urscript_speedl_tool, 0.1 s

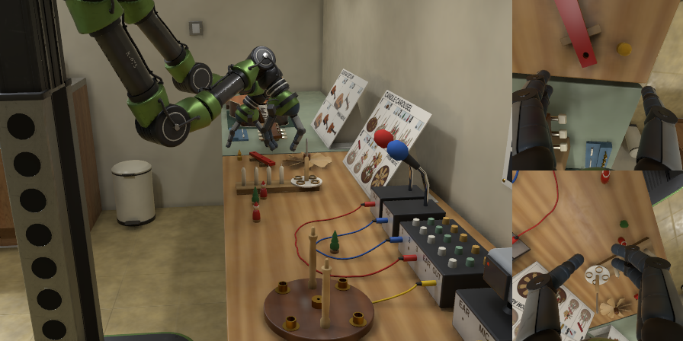R 68 391 1410, -1 100 -1, -92 0 39, 39, tips 0 -29 146, 12 28 147, -12 28 147. L -43 526 1931, 0 100 0, -100 0 -7, 126, tips 0 75 145, 12 -74 147, -12 -74 147. Base. Camera 576, -1 31 95, 100 2 0

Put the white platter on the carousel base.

speedl(in_tool([-0.223, -0.043, -0.011, 0.01, -0.04, -0.48]), a=5) # right
rq_move(175) # right
set_thumb([0.000, 0.000, 0.000]) # right
set_index([0.000, 0.000, 0.000]) # right
set_middle([0.000, 0.000, 0.000]) # right
speedl(in_tool([0.000, 0.000, 0.000, 0.00, 0.00, 0.00]), a=5) # left
rq_move(0) # left
set_thumb([0.000, 0.000, 0.000]) # left
set_index([0.000, 0.000, 0.000]) # left
set_middle([0.000, 0.000, 0.000]) # left
set_base([0.000, 0.000, 0.00])
